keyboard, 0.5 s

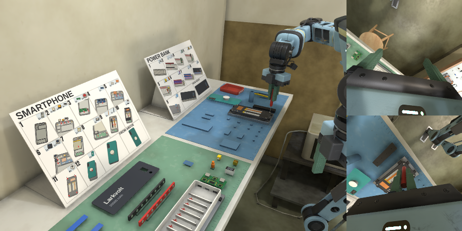R 437 497 1120, 1 100 0, 54 -1 -84, 11. L 317 377 416, 0 100 0, 8 0 -100, 110. Base. Camera 1418, 0 46 89, 100 0 0

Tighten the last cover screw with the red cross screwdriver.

R> q9 x8
